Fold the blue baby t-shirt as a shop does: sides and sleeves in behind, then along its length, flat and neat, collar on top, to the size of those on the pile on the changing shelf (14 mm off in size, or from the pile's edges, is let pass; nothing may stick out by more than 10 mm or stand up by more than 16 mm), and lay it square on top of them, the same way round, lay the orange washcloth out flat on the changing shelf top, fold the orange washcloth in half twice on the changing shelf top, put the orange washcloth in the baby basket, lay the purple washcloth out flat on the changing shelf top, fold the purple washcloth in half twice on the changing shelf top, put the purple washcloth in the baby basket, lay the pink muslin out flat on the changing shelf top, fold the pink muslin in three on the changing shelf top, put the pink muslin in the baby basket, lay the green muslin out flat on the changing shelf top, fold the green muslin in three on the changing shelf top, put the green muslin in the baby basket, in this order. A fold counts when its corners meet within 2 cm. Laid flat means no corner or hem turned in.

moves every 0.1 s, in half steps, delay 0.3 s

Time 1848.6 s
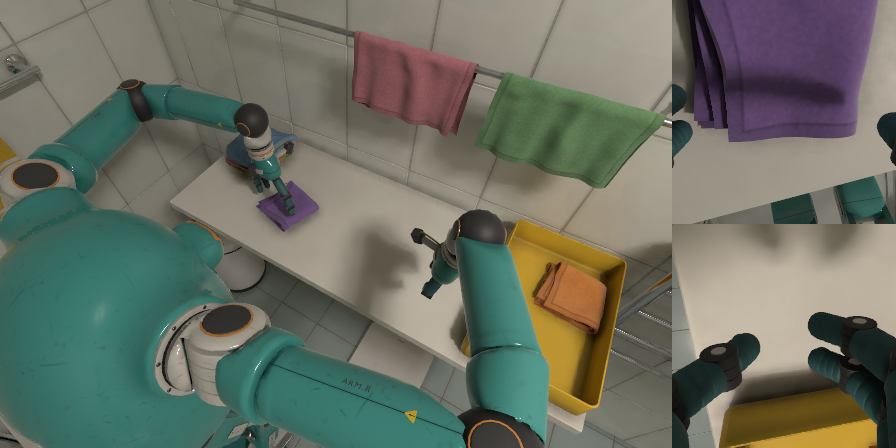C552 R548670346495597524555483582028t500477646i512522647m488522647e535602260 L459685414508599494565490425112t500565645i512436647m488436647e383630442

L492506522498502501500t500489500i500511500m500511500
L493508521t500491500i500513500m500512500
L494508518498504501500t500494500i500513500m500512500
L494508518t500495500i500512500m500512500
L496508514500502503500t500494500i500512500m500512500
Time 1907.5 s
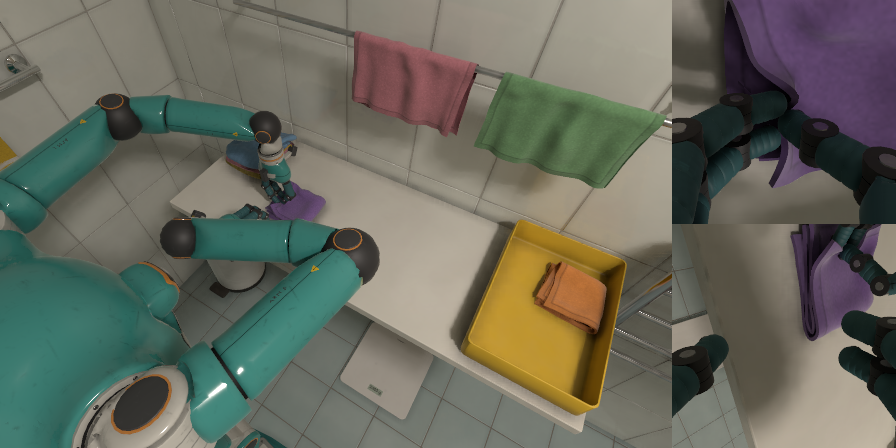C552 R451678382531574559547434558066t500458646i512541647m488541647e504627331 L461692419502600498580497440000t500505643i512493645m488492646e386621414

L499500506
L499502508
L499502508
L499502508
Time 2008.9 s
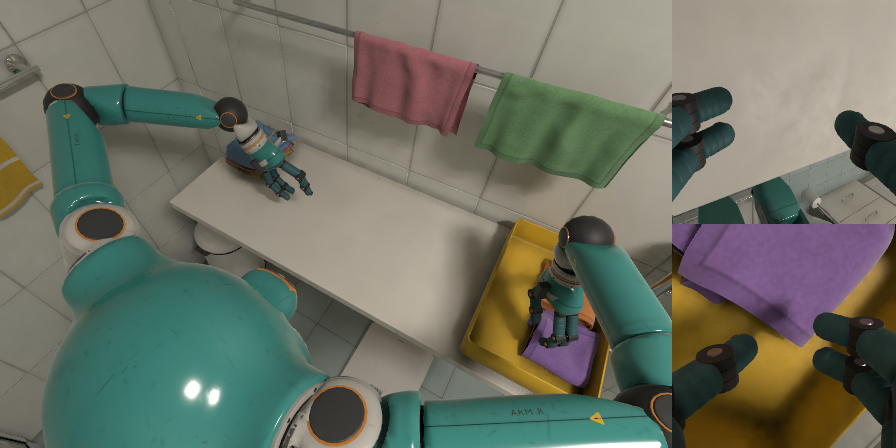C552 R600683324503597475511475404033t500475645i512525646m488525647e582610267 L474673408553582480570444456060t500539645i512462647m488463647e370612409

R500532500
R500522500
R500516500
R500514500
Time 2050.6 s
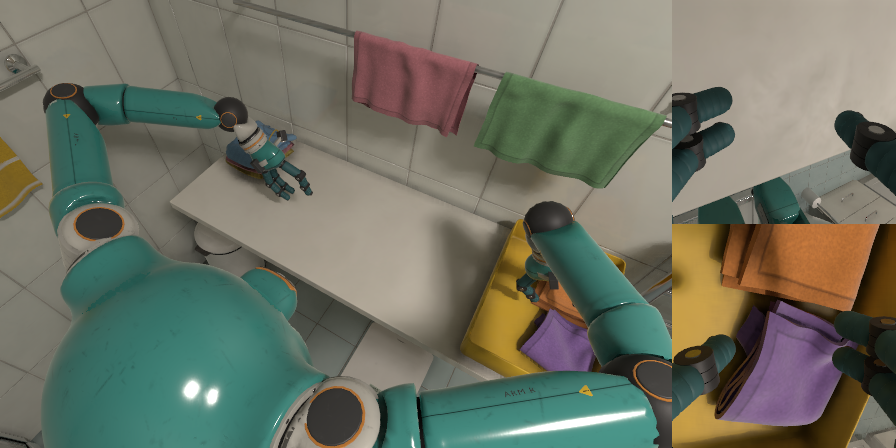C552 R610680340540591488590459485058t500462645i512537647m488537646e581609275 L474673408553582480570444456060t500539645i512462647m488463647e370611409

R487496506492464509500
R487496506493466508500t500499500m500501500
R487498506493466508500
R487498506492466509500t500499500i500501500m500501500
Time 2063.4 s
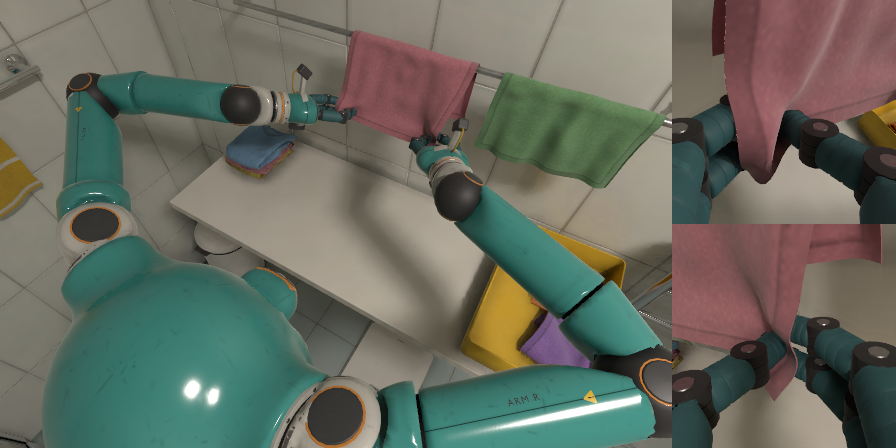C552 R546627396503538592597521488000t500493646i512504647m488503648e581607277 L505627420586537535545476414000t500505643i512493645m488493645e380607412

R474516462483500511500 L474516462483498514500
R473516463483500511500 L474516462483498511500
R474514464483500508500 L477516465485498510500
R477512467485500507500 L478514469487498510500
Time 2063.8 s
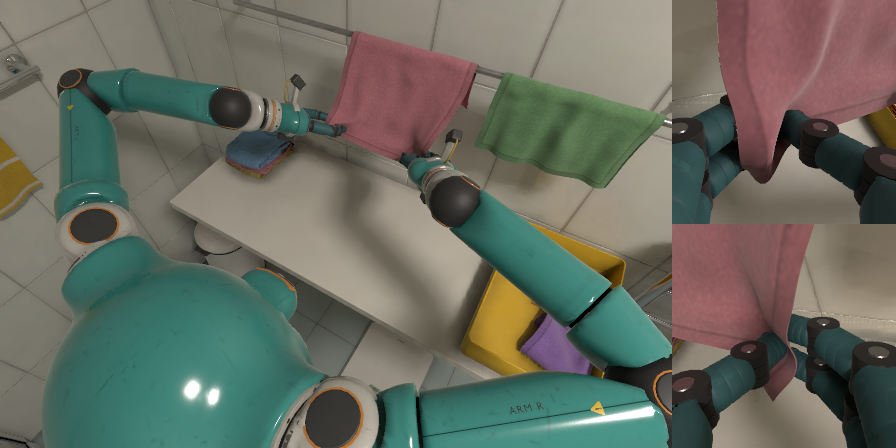C552 R541631388499549587595527486000t500493646i512504647m488503648e580603275 L500630413582548532549471418000t500505643i512494645m488493645e379606411

R479514471488500507500 L479512471489498509500
R480514475491500507500 L482512474491498507500e495486494
R483512478491500505500 L483510478491498507500
R490506487492500503500 L489506486
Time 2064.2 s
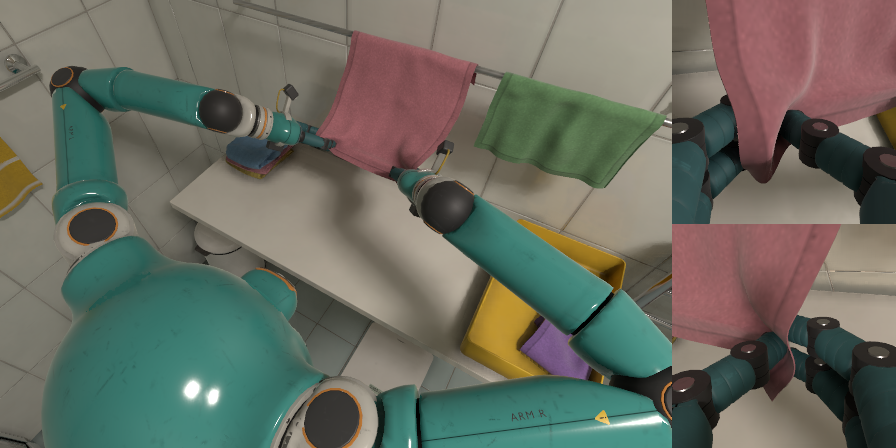C552 R535635380495559581593532482000t500494646i512504647m488503648e580601272 L494634405577558527553466422000t500505643i512494645m488493645e377603410

hold
hold
Lm500508496
hold
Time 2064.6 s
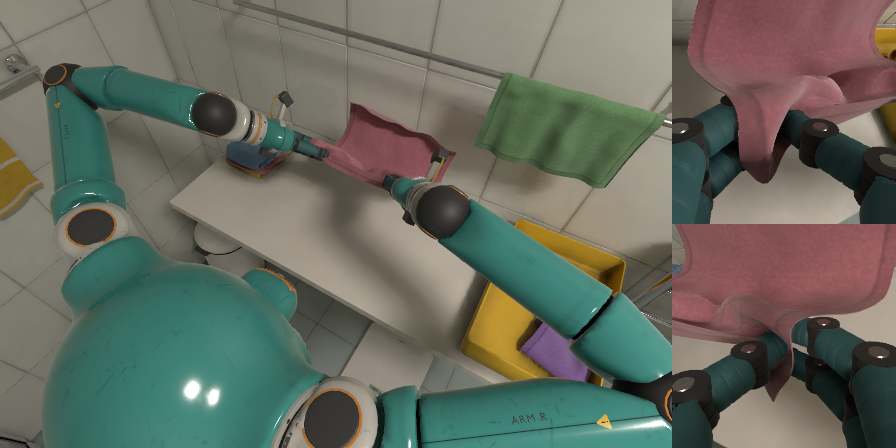C552 R532636377494562578592533481000t500494646i512504647m488503648e580601272 L491636401575561526555464424000t500505643i512494645m488493645e376602409

hold
hold
hold
hold
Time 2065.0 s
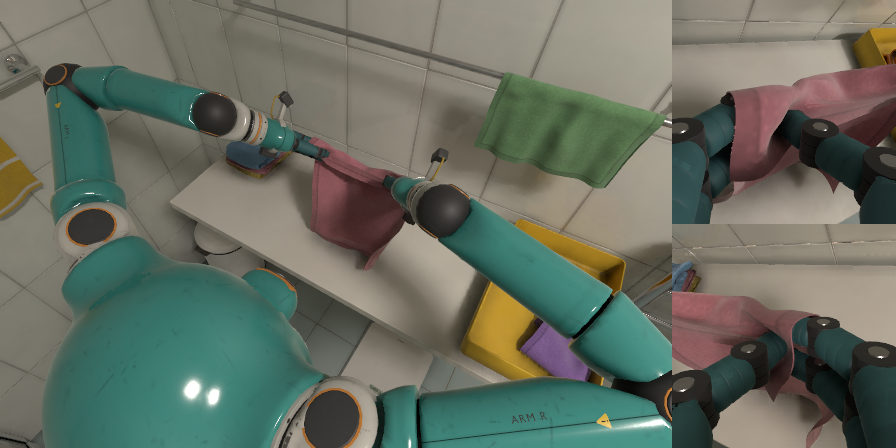C552 R532636377494562578592533481000t500494646i512504647m488503648e580601272 L491636402575561525555464424000t500505643i512494645m488493645e376602409

R499486508505500496500 L499486508504502499500
R498474517509500495500 L498474520508502497500
R497470522509500495500e496488514 L497468525509500493500
R500472526509500495500 L499472524509500493500
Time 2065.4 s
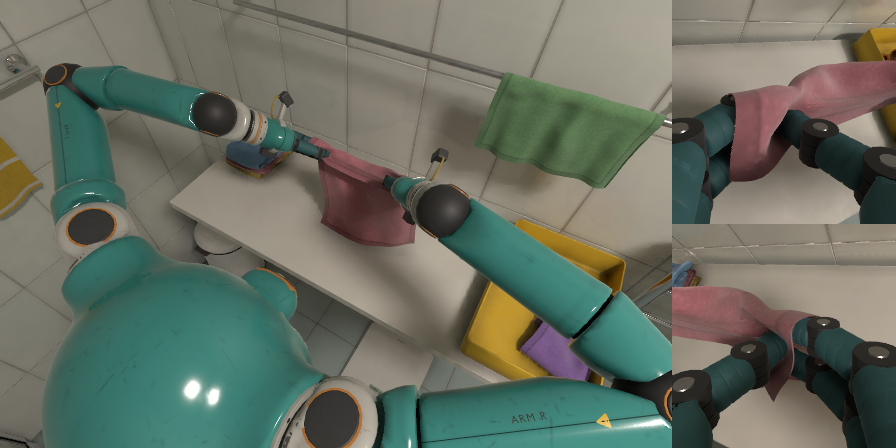C552 R532635378494562579593533481000t500494646i512504647m488503648e579601272 L492635402575561526554465424000t500505643i512494645m488493645e375601409

R501474527511500494500 L500476526508502494500
R501478527511500494500 L502480529508502494500
R502478529508500494500 L504478530508500494500
R504480530508500494500 L504480530509500495500
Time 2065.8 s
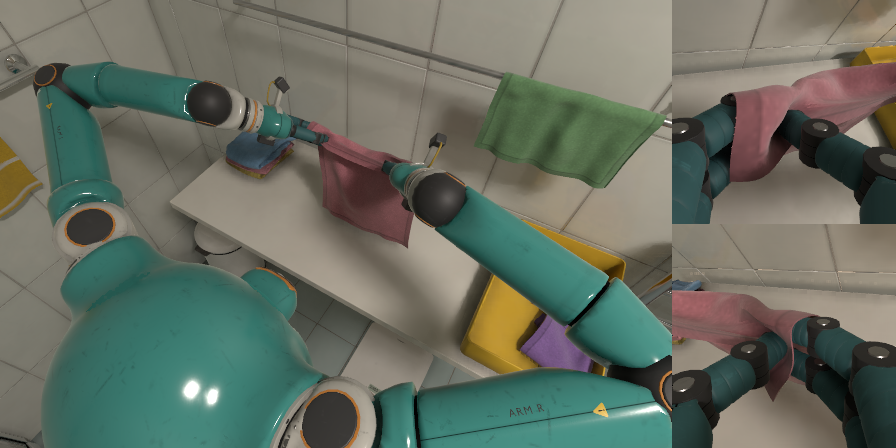C552 R532629383497556583594530483000t500494646i512504647m488503648e579599275 L491629408578555529552467421000t500505643i512494645m488493645e372600407

R506482533509500495500 L505482535509500495500
R507484535508500497500 L507482535508500494500
R509484537508500497500 L509484537508500494500
R509486537509500495500 L509486537509500495500
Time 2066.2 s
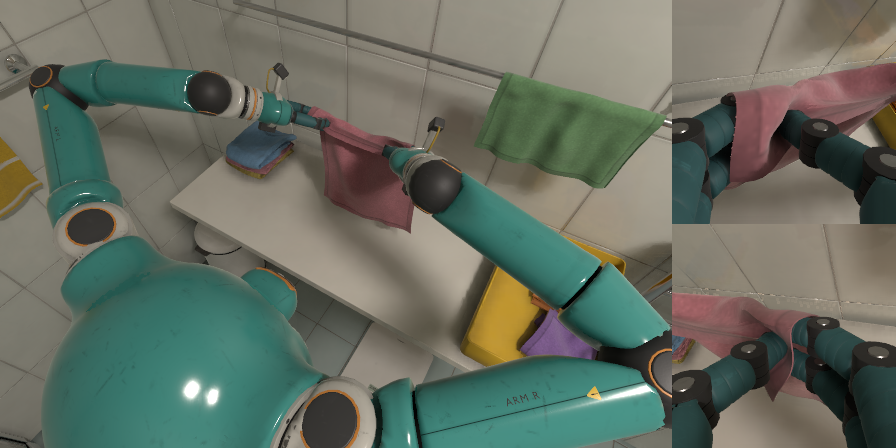C552 R533625389499551586595527485000t500494646i512504647m488503648e578599279 L492625413580551531550470419000t500505643i512494645m488493645e371601407

R510492535509500495500 L509492537509500495500
R510494535509500495500 L510494535508500494500
R510498535506500495500 L510498535506500495500
R510500535506500495500e496504521 L509500534506500498500
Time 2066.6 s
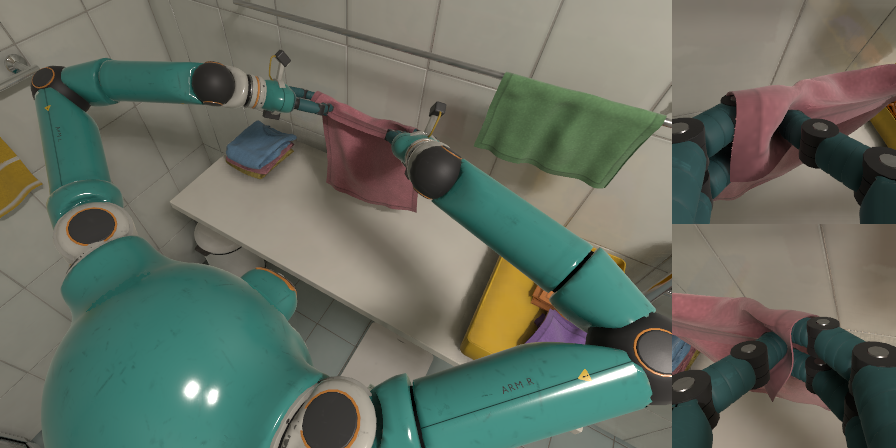C552 R535622397500546589596525487000t500494646i512504647m488503648e578600284 L494621422582545534549473417000t500505643i512494645m488493645e371602407

R512502534506500498500e495504519 L509502534506498498500
R512502531506502498500 L511504533506498495500
R512506531505502496500 L512506531505500496500
R511510530505500496500 L512508531505500496500
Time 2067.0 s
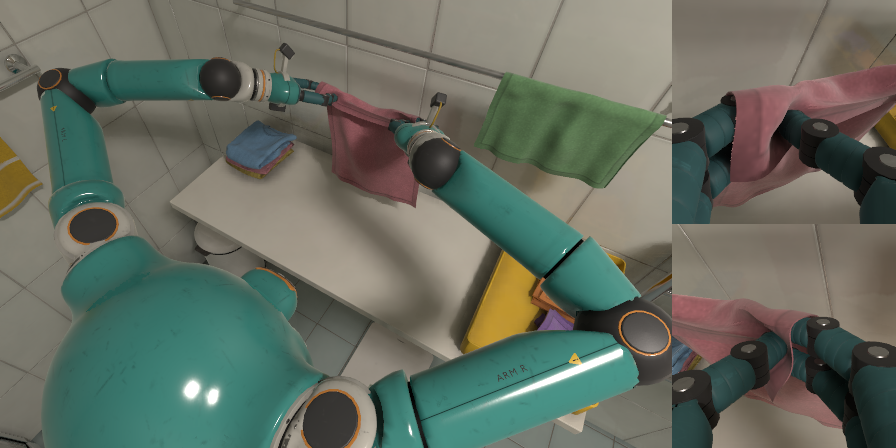C552 R538621406501542591597523488000t500494646i512504647m488503648e577602290 L497621430584541537549476416000t500505643i512494645m488493645e373604409

R508504519 L506504521
hold
hold
R499500498
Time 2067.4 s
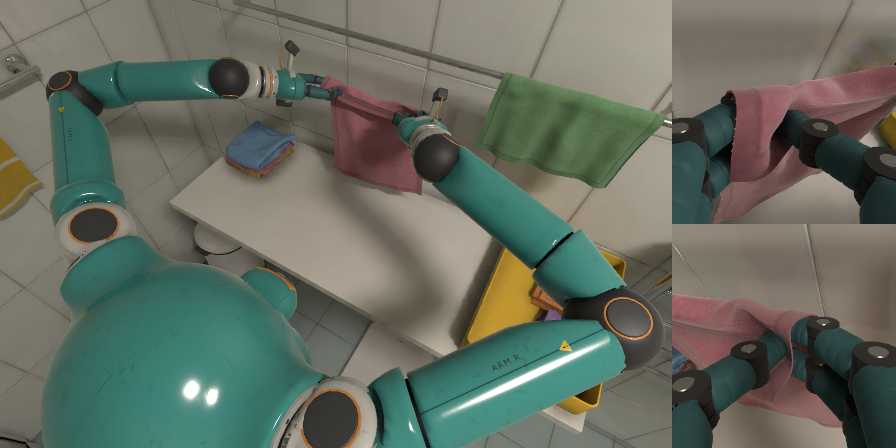C552 R540622411503539592597521489000t500494646i512504647m488503648e576604294 L499622436585538538548477415000t500505643i512494645m488493645e375605410

hold
hold
hold
hold
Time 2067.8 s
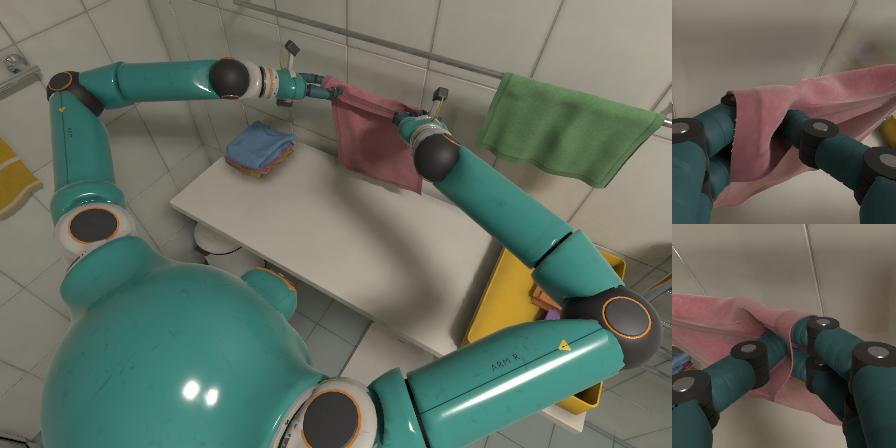C552 R540622411503539592597521489000t500494646i512504647m488503648e576605294 L499622436585537538548477415000t500505643i512494645m488493645e375606410

hold
hold
hold
hold
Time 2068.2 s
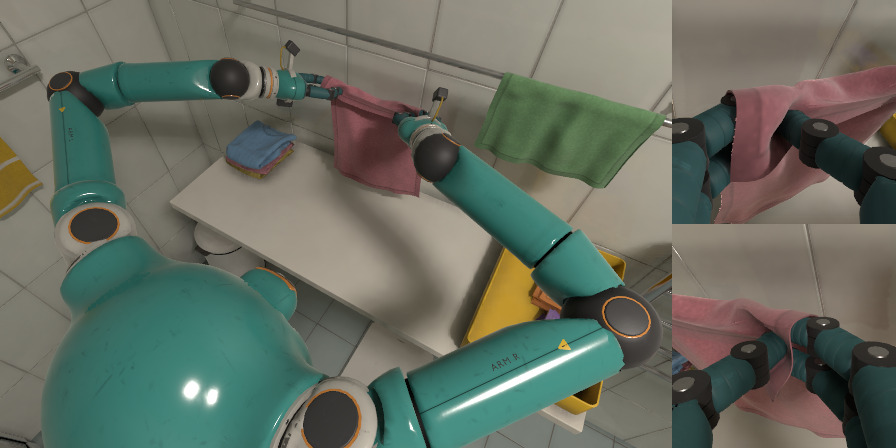C552 R540622411503539592597521489000t500494646i512504647m488503648e576605294 L499622436585537538548477415000t500505643i512494645m488493645e375606410

hold
hold
hold
hold
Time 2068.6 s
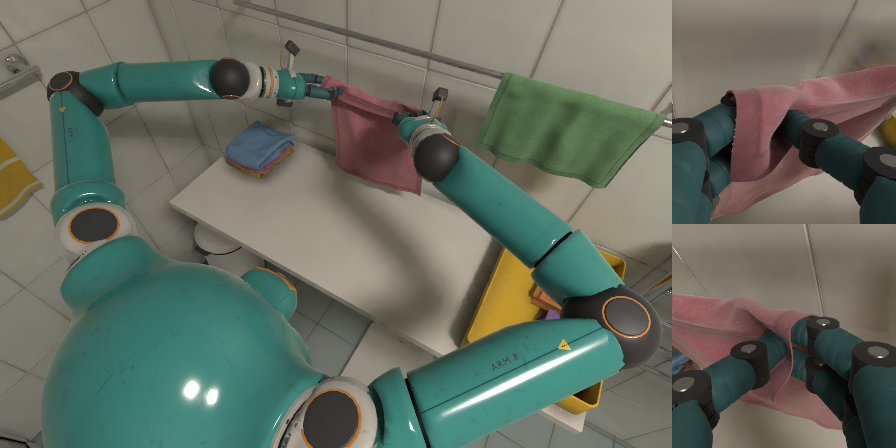C552 R540622411503539592597521489000t500494646i512504647m488503648e576605294 L499622436585537538548477415000t500505643i512494645m488493645e375606410

hold
hold
hold
hold
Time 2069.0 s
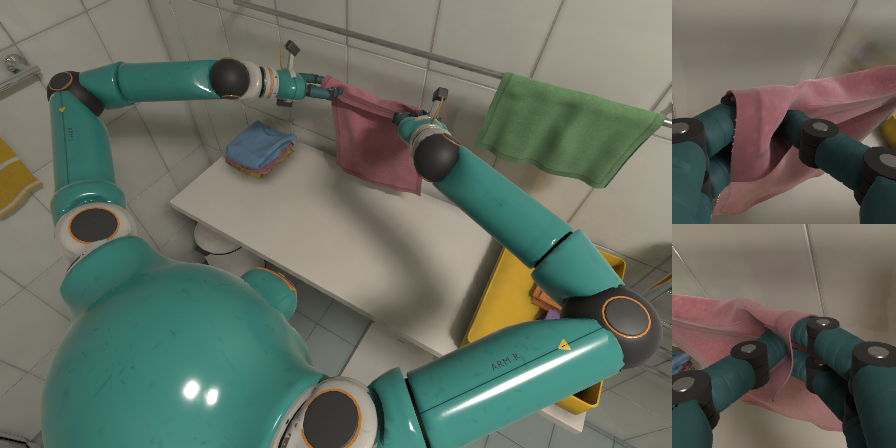C552 R540622411503539592597521489000t500494646i512504647m488503648e576605294 L499622436585537538548477415000t500505643i512494645m488493645e375606410

hold
hold
hold
hold
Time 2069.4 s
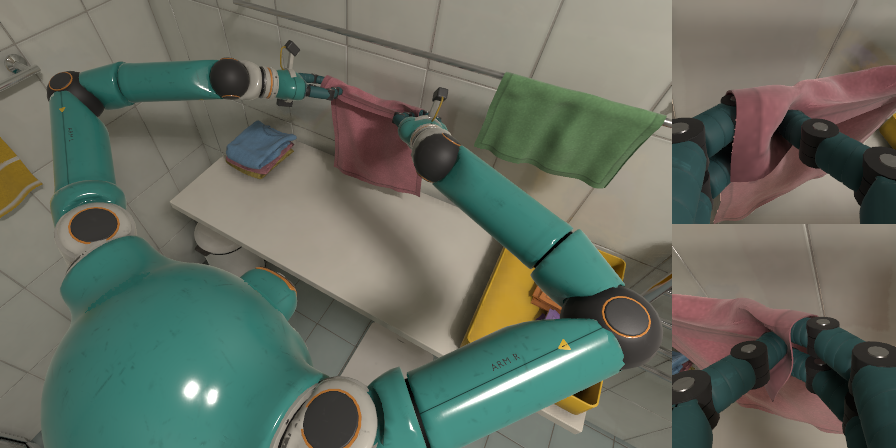C552 R540622411503539592597521489000t500494646i512504647m488503648e576605294 L499622436585537538548477415000t500505643i512494645m488493645e375606410

hold
hold
hold
hold
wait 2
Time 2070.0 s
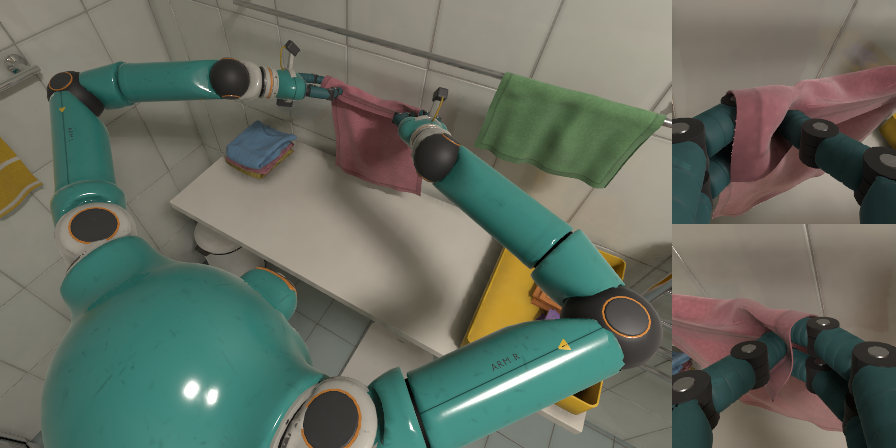C552 R540622411503539592597521489000t500494646i512504647m488503648e576605294 L499622436585537538548477415000t500505643i512494645m488493645e375606410

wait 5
R507512518498500501500 L507512518500500503500
R515524534 L515524534498498504500
R514530537497500502500 L516532536495498504500
R512528528497500502500 L511530527497498502500e516504508
R507528515497500502500e497508512 L505528516497498502500
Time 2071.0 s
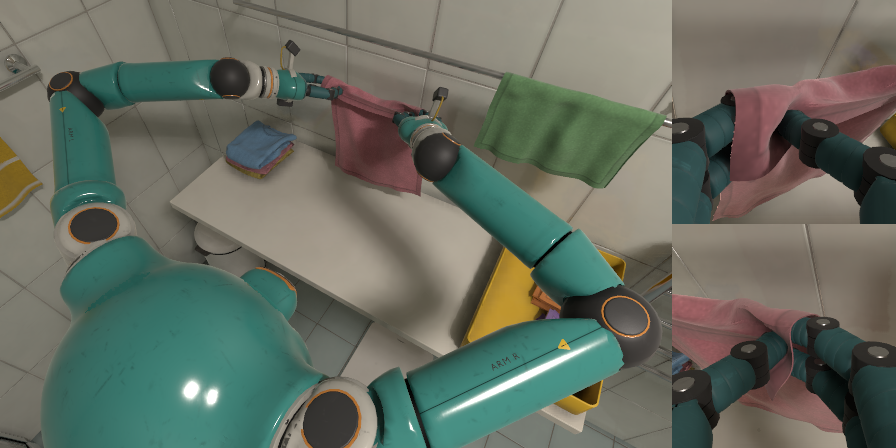C552 R541624414502539592597521488000t500494646i512504647m488503648e576606297 L500623438584538538549478416000t500505643i512494645m488493645e377607411

R505530506495500504500 L505528509497498502500
R502526506497500502500 L504526505497498502500
R501534504495500504500 L501534502497498505500
R498532497495500504500 L498532497497498505500
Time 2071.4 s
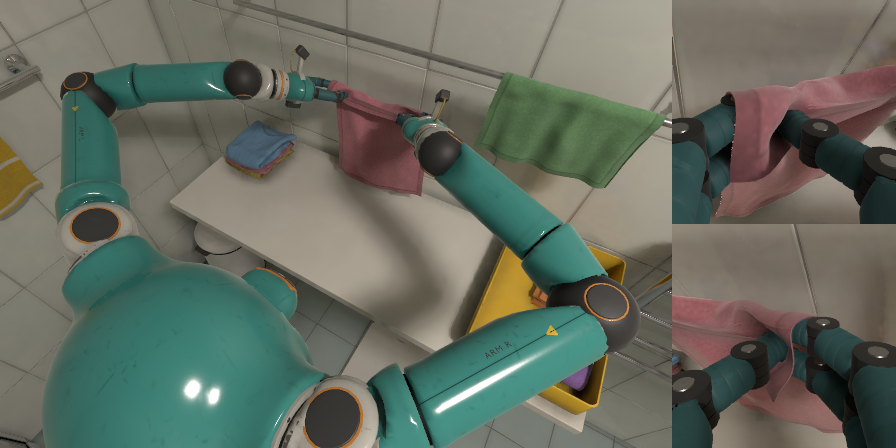C552 R543631419502542591597523488000t500494646i512504647m488503648e575608299 L502630443583541538550476417000t500505643i512494645m488493645e379608412

R496528488494500502500 L494528489495498504500
R491530482494500502500 L491530482494498505500
R487528480494500502500 L487528480494498505500
R485528478492502503500 L485528478494498505500
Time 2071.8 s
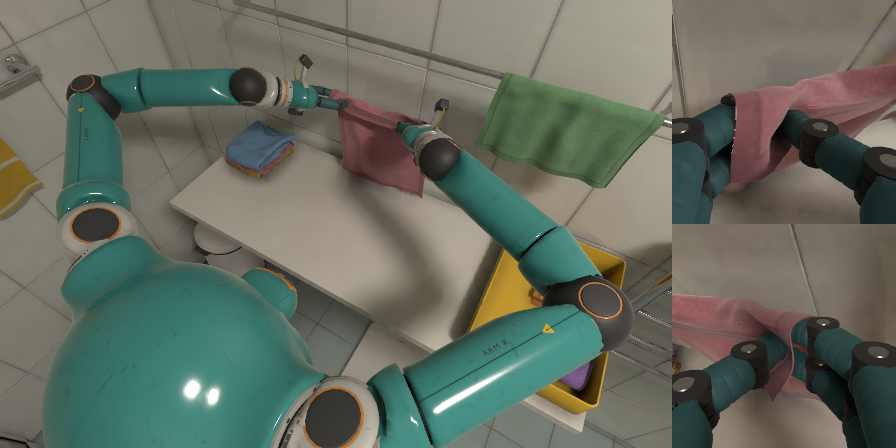C552 R543636419500544590596525487000t500494646i512504647m488503648e575611300 L503636444581545538552476418000t500505643i512494645m488493645e380610413

R486528476491502505500 L484528477492498506500
R484528474491500505500 L484528474492498506500
R483528472489500506500 L485528471492498506500
R482528471489502506500 L485528471491498507500
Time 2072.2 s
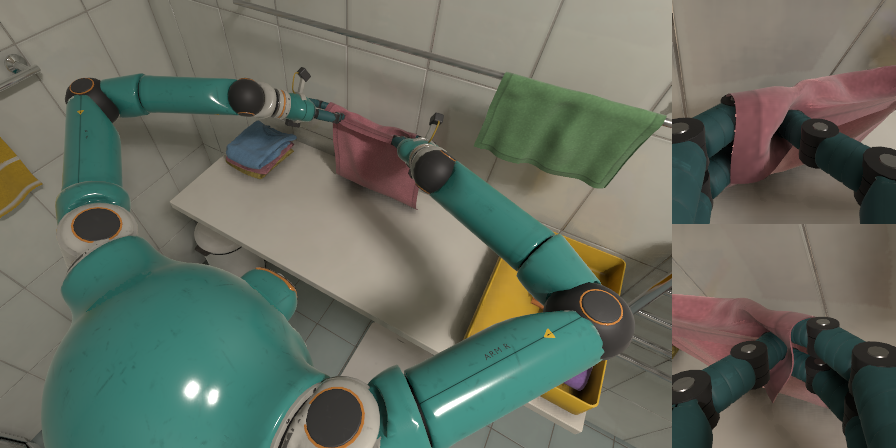C552 R541643415500549587596526486000t500493646i512504647m488503648e576613299 L500642440579549537554474420000t500505643i512494645m488493645e379611412

R482528471490502503500e502498493 L482528471491500507500
R482528471490502503500e502496493 L481528469492500506500
R482526471491500505500e502500493 L481526469492498506500
R481530469491500505500e503506495 L481528469491498507500
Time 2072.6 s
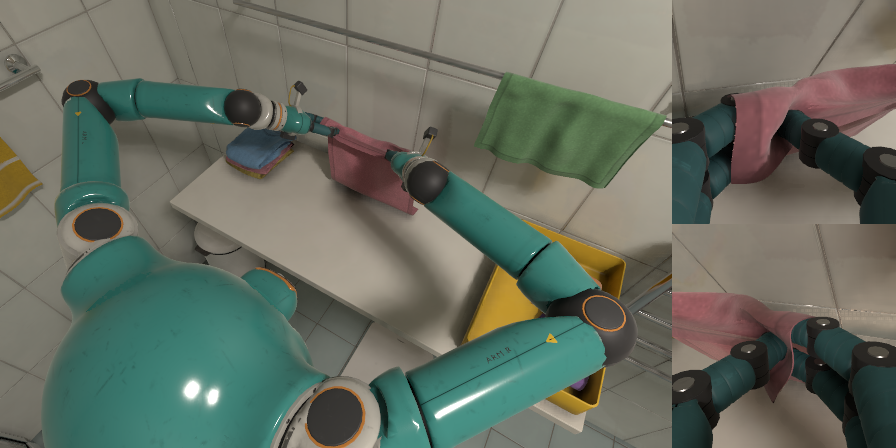C552 R536650408499555583594529482000t500493646i512504647m488503648e577614297 L496649433575556535557472423000t500505643i512494645m488493645e376612412

R481528469490502503500 L483530470491498507500
R482528471488502504500 L483530472491498507500
R482528471488502504500 L482528471491500507500
R482528471488502504500 L482528471491500507500
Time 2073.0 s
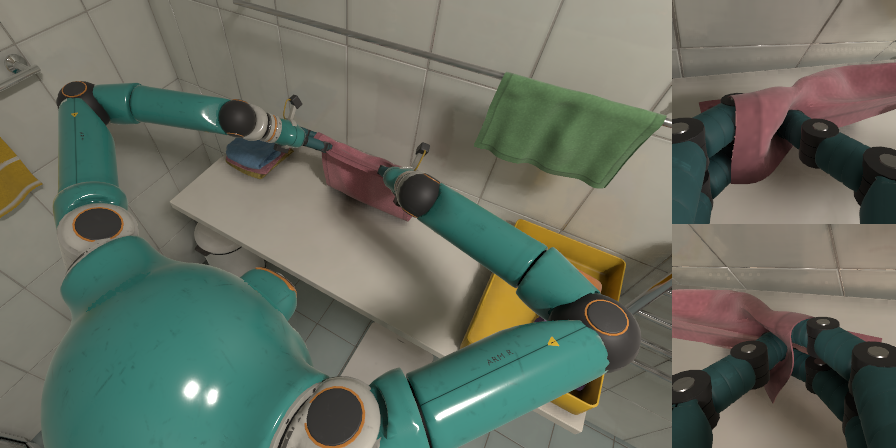C552 R533655403498560580593530480000t500493646i512504647m488503648e577614296 L492654427573561532559470425000t500505643i512494645m488493645e375612411

R482528471489500506500 L482528471492498509500
R482530471489500506500 L482528471492498509500
R483530472488502504500 L483528470491498507500e502498499
R483528472488502504500 L482530471491498507500
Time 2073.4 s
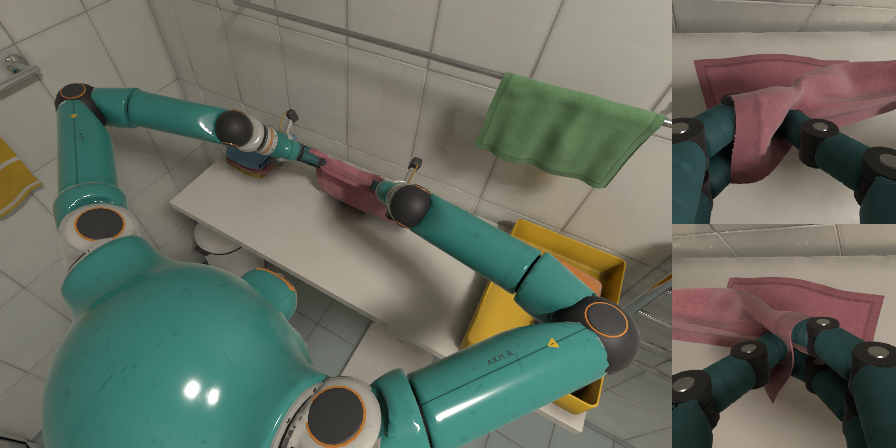C552 R528662395497567574592532476000t500493646i512504647m488503648e578616295 L488662420568567528561468428000t500505643i512494645m488493645e373613411

R482528471488502504500 L483528472491500507500
R482530471488500504500 L483530472489500509500
R482530471487500506500 L482530471489498509500
R482530471485502507500e500500503 L482530471487498510500
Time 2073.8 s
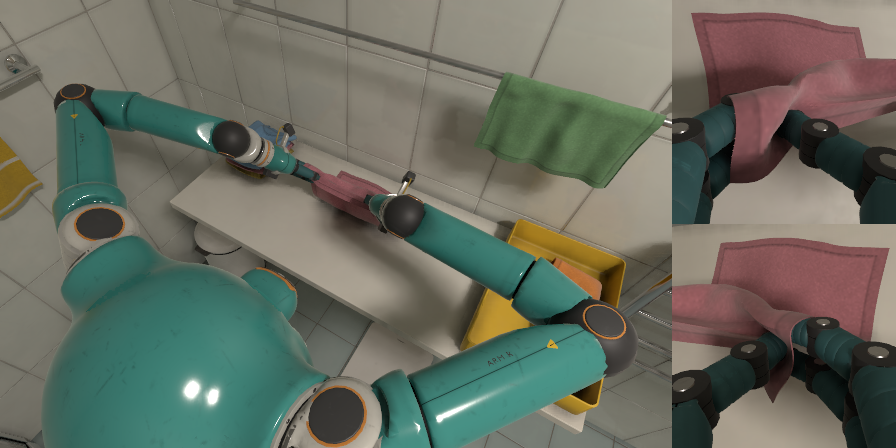C552 R524668389495573569590533472000t500493646i512504647m488503648e578618295 L484668414564573525564468431000t500505643i512494645m488493645e373613411

R482530471485502507500 L483530472487500510500
R483530472487500506500 L483530472487500510500
R483532472487500506500 L482532471487498510500
R482530471485502507500 L482530471487498510500
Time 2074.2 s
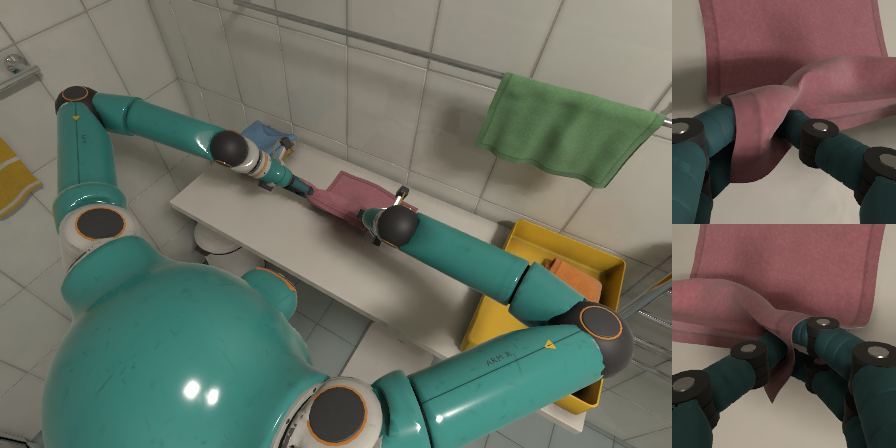C552 R521674383492578562589534469000t500493646i512504647m488503647e578618296 L480674408559578520567466434000t500505643i512494645m488493645e373614411

R482530471485502507500 L482530471489500512500
R482530471484500505500 L482530471489500512500
R482532471482500507500 L482532471486498511500
R482532471482500507500 L482532471486498511500e508504504
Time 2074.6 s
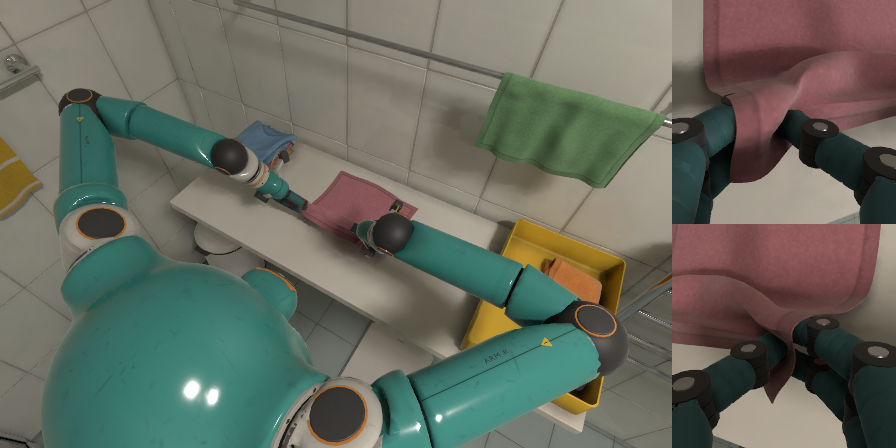C552 R516682376488584553586535464000t500493646i512504647m488503647e578621297 L476681401552584512570465438000t500505643i512494645m488493645e374616411

R483530472482502507500 L483532472484500512500
R483528472482502507500 L483528472484500512500
R484526474483500508500 L484526474487498513500
R486522476483500508500e499502506 L486522476489498512500
